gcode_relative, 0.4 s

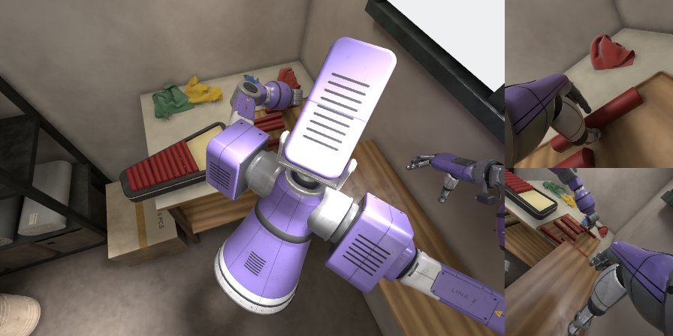R 331 -270 372, 0 0 -100, 47 88 0, 96, tips 15 -12 123, 21 106 124, 4 106 125, -13 107 122. L 637 374 34, 8 11 -99, -57 -81 -13, 19, tips 16 -23 125, 15 -70 125, 6 -43 74, -10 -40 66. Base. Camera -229 -63 1006, 41 30 -86, 60 -80 0

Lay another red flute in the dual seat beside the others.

T2 G91 G1 X1.3 Y0.3 Z-2.3 A0.0 B0.0 C0.0 S14.8
T2 M100 (thumb) -0.2 -3.9 0.0
T2 M100 (index) 0.2 1.9 0.0
